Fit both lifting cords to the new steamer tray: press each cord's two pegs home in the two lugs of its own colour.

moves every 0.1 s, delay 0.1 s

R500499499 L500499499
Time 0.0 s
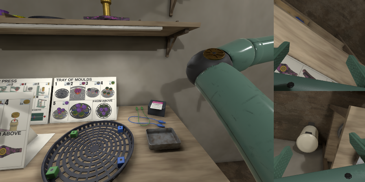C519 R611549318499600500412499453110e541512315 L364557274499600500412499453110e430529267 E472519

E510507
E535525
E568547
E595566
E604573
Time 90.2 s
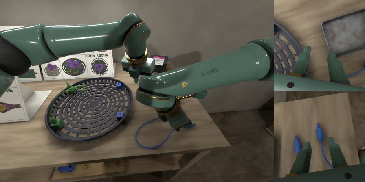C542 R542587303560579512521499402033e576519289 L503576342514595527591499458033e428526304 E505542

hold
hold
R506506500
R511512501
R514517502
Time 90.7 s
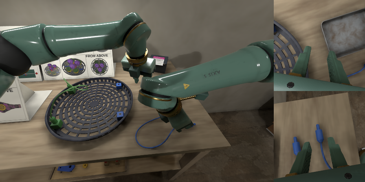C542 R544589303561579512521499402033e577520289 L503576342514595527591499458033e428526304 E505542

R514517503
R513516502500501500500
R510513502
R505507501
hold
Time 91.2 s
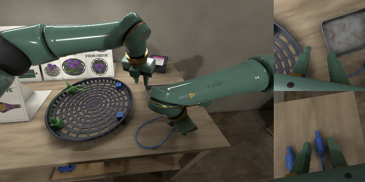C542 R550597304561579511520498402033e583526289 L503576342514595527591499458033e428526304 E505542

R500499499
R500499499500500500467
hold
hold
hold
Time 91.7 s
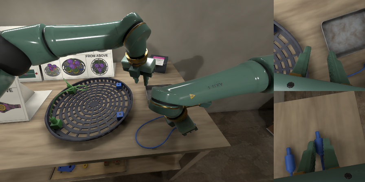C542 R550597304561579511520498402016e583526289 L503576342514595527591499458033e428526304 E505542

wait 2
R500490499499499503500 L502500498501500500500
R500481499499499507500 L505501495502500500500
R504479497498500510500 L511503490503500499500
R509482495498501512500 L517505486504500498500
R514488493497501514500 L523507482506500497500
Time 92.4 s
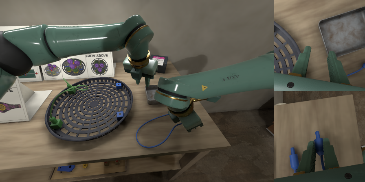C542 R551591304553584510521499402016e589523286 L506576340514594530591499458033e429526304 E505542

R517493492497500516500 L527508478507500497500
R519495491497500517500 L529509477507499497500
R520495491496500516500 L530509477507500497500
R519495492496500516500 L529509477508500496500
R518496492496500516500 L528509477508500496500
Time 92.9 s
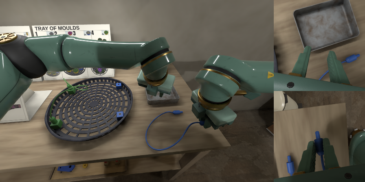C542 R560587300526596505521499402016e612528271 L520581329519589541591500459033e438528305 E505542

R518495491497500516500 L528508476507500497500
R518495491497500516500 L527506477506500497500
R516495492497500514500 L524505480506500497500
R514496494497500512500 L520506483505500497500
R510496496498500509500 L515505486504500498500e520497495
